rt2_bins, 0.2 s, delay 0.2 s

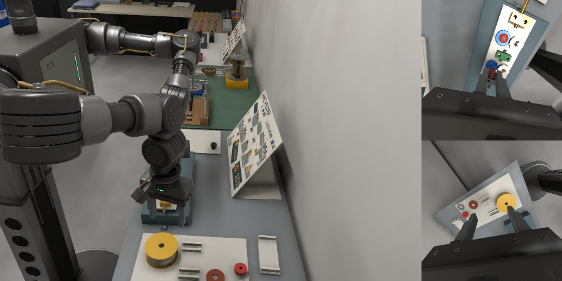R 485 -301 1113, 0 0 -100, -97 24 0, 66. L 436 47 976, 0 0 -100, -98 -18 0, 17. Camera 613 -855 1705, -5 84 -54, 100 8 4

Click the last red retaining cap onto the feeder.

0 128 128 128 128 128 128 101 128 128 123 128 128 128 255
